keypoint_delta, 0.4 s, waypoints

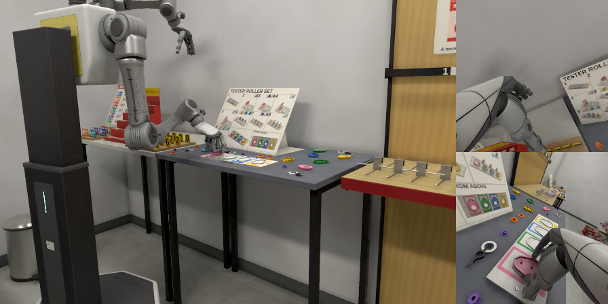R -61 319 1627, 13 98 17, 78 0 -62, 23, tips 15 23 122, 17 75 124, 7 49 67, -11 47 60. L -219 -152 1999, 0 100 0, -51 0 -86, 104, tips 9 10 133, 25 -112 135, 7 -113 135, -11 -113 131. Base. Camera 1196, -1 19 98, 100 3 0

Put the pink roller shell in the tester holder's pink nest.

R499507500513499490489499509t500507498i501493498m500500500r500500500 L500500500499500500499500500
